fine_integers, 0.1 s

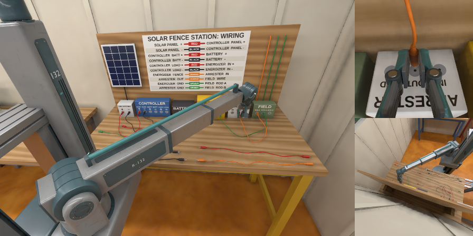R 662 726 60, 0 37 -93, -100 -1 0, 11. Base. Camera 401 -263 673, -13 83 -54, 99 12 -5
66211,72627,5971,-20189,20054,3920,1146,0,0,0

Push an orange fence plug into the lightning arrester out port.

66162,72738,5895,-20118,20106,3891,0,-1,1,-1
